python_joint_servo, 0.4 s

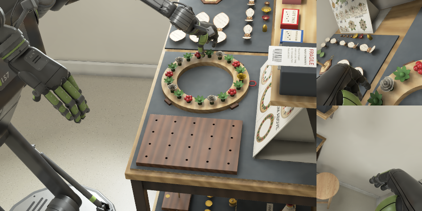R joints 106 45 -51 102 -101 115 -131, 446 -228 499, 0 0 -100, 100 0 0, 96, tips 15 -12 123, 21 106 124, 4 106 125, -13 107 122, -28 104 102. L joints 44 72 -60 89 36 -78 98, 451 570 66, 1 5 -100, -27 -96 -5, 30, tips 15 -15 124, 15 -78 125, 6 -44 74, -10 -41 66, -21 -39 59. Torso joints 451. Base. Camera 1036 -837 1217, -37 63 -68, 90 43 -9
right.servo_j([1.844, 0.790, -0.894, 1.784, -1.759, 2.012, -2.279])
right.gripper.move(0.096)
right.move_thumb(0.015, -0.012, 0.123)
right.move_index(0.021, 0.106, 0.124)
right.move_middle(0.004, 0.106, 0.125)
right.move_ring(-0.013, 0.107, 0.122)
right.move_little(-0.028, 0.104, 0.102)
left.servo_j([0.763, 1.263, -1.041, 1.553, 0.635, -1.364, 1.717])
left.gripper.move(0.030)
left.move_thumb(0.015, -0.015, 0.124)
left.move_index(0.015, -0.078, 0.125)
left.move_middle(0.006, -0.044, 0.074)
left.move_ring(-0.010, -0.041, 0.066)
left.move_little(-0.021, -0.039, 0.059)
torso.move(0.451)
base.move(0.000, 0.000, 0.000)

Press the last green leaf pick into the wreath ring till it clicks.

left.servo_j([0.742, 1.258, -1.044, 1.632, 0.616, -1.416, 1.782])
left.gripper.move(0.031)
left.move_middle(0.007, -0.044, 0.074)
left.move_ring(-0.010, -0.040, 0.066)
